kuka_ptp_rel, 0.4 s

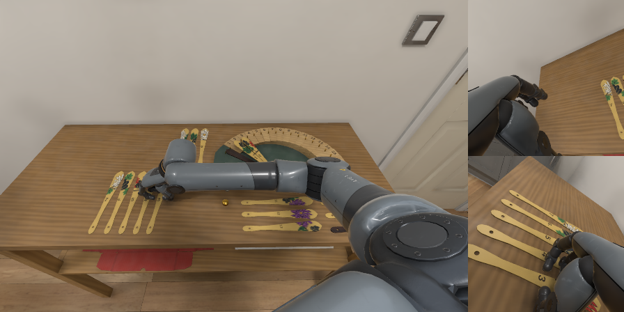R joints 45 36 -61 101 48 -55 18, 553 29 -1, -5 2 -100, 62 78 -2, 11, tips 18 27 108, 26 66 109, 6 44 71, -13 41 63. L joints 24 61 7 129 60 -102 37, 516 319 295, 0 0 -100, -100 0 0, 96, tips 17 13 122, 29 -106 123, 6 -107 125, -18 -107 121. Torso joints 633. Base. Head -25 46. Camera 123 -34 569, 63 -29 -72, -42 -91 0

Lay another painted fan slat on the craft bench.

R: PTP_REL {A1 0.37, A2 0.57, A3 0.58, A4 1.12, A5 0.56, A6 -0.94, A7 0.27}
R: GRIP(11.4)
R: SET_middle({middle_x 0.0, middle_y 0.0, middle_z 2.5})
R: SET_ring({ring_x 0.0, ring_y -1.0, ring_z 1.5})
